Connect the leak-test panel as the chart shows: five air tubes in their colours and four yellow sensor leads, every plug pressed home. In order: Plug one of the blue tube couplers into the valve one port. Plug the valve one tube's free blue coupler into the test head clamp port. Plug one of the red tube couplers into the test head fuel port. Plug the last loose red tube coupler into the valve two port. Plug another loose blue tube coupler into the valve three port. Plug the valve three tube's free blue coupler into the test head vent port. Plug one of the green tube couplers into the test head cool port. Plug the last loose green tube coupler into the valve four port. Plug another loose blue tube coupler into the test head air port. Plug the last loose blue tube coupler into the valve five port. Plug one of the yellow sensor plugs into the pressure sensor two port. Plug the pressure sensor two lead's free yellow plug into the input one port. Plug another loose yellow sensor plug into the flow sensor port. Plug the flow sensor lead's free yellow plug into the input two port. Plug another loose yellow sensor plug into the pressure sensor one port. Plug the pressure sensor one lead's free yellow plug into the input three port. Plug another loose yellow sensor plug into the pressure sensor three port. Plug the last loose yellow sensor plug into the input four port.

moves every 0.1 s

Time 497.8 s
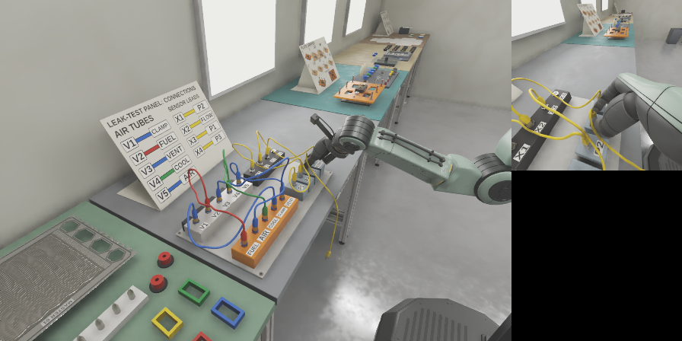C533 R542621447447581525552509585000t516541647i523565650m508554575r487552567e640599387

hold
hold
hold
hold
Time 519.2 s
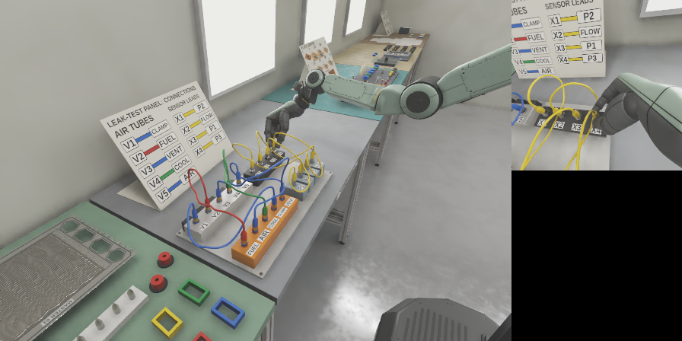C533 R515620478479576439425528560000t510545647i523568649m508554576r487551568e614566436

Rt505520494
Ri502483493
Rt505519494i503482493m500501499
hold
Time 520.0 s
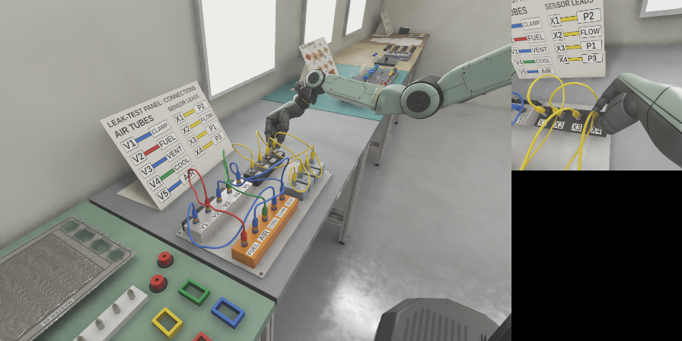C533 R515620478479576439425527560000t508545647i522567649m508554575r487551567e614565436

R500512499
R500512499
Ri502487495
R501509499499500499500
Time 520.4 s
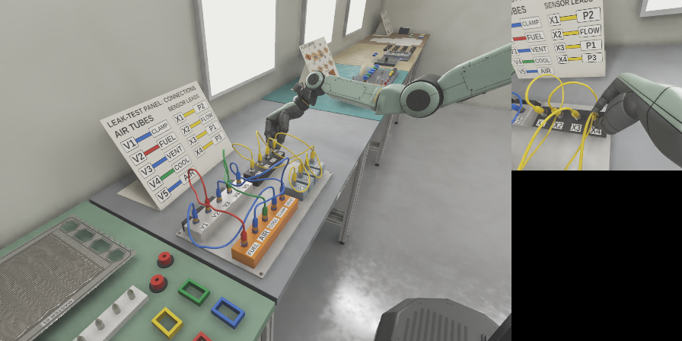C533 R515621478479576439425527560000t506544647i523564648m508554575r487551567e613565437

hold
hold
R501511499
R501512499
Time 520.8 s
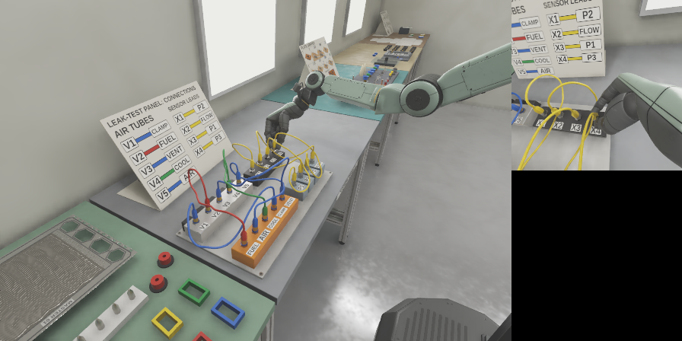C533 R515621478479576439425528560000t506544647i523563648m508554575r487551567e613564437

Rt515521494i501489495
hold
R501511498
hold
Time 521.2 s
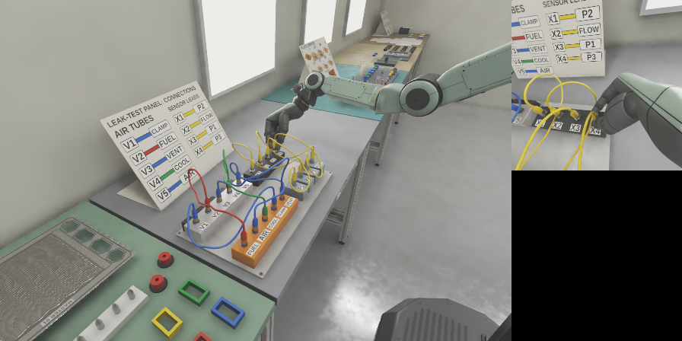C533 R515622478479576439425528560000t508544648i523564648m508554575r487551567e613564437

Rt513522493i502487495
R501509498
R501510498
R501510498
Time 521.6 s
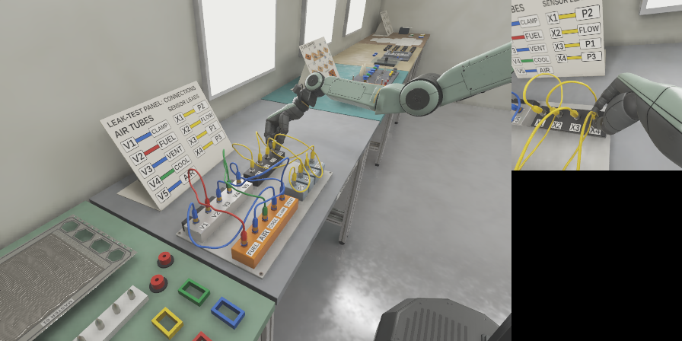C533 R515622478479576439425528560000t509544648i524564648m508554575r487551567e613564437

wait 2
R501507498
R501503498
R501501498
R501498498
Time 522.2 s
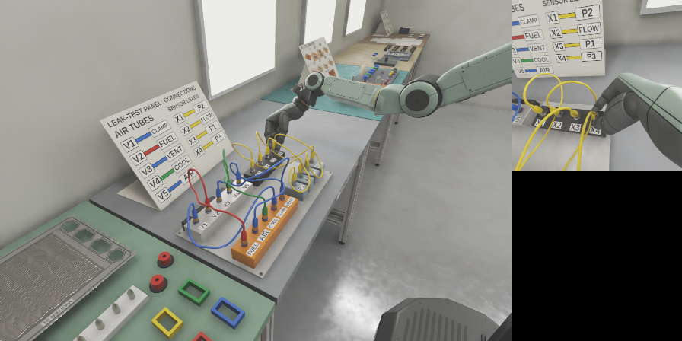C533 R515622478479576439425528560000t509544648i524565648m508554575r487551567e613565437

hold
hold
hold
Rt512518494i501488495m500499501r500500501
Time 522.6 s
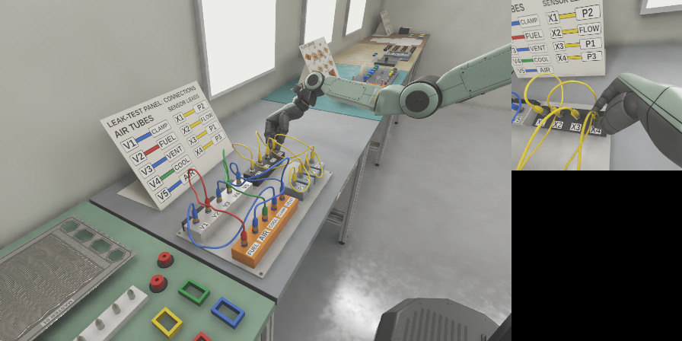C533 R515622478479576439425528560000t508545647i524566649m508554575r487551567e614565437

Rt512507498i500497498m500499506r500498505
Rt509495501i498508501m500499510r500499506
Rt508490501i497511502m500500508r500497509
R500499500t509490501i497511501m500500504r500498508
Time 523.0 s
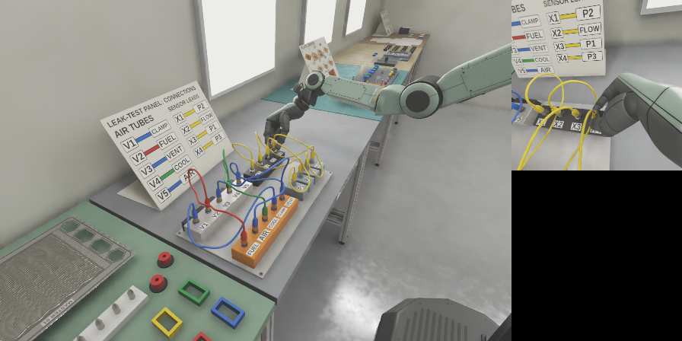C533 R515622478479576438425528560007t516538648i521575650m508553585r487549576e614565436

Ri498507501m500500503r500499506
Rt502498500i499502500
Rm500500503
Ri500499500
Ri500499500m500500502
hold
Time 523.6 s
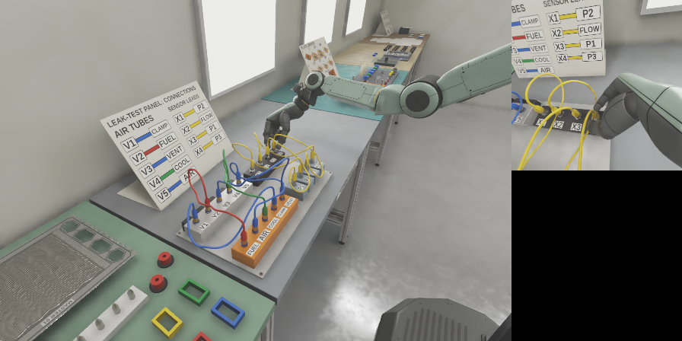C533 R515621478479576438425528560012t520534648i520578650m508553589r487548580e614565437

hold
R501496503
R503489508
R505481514
R507474517501501501500
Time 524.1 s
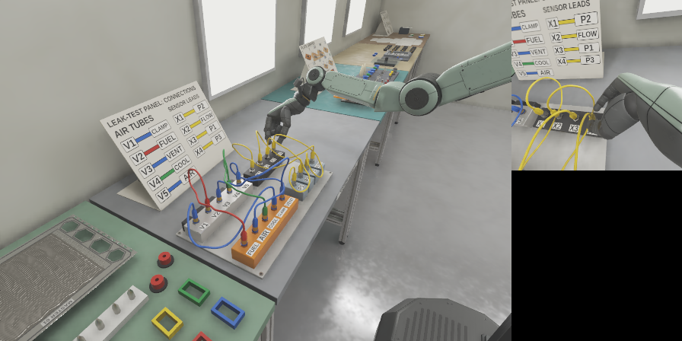C533 R516617481479576439425528560012t520534648i520578650m508553589r487548580e614563439

R508468520502502502500t500497501i500503500
R508462523502503504500
R509458524503504505500t500497500
R510458524504505505500
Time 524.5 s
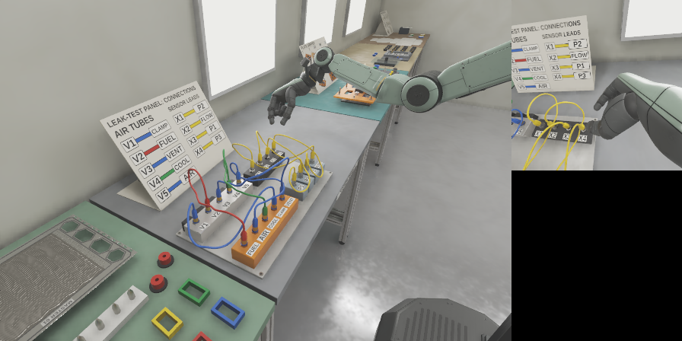C533 R520600491472577443427521565016t519532649i521581650m508553589r487548580e617563442

R510458524504505506500
R510458525504505506500
R511458525504505506500
R512457526503505506500
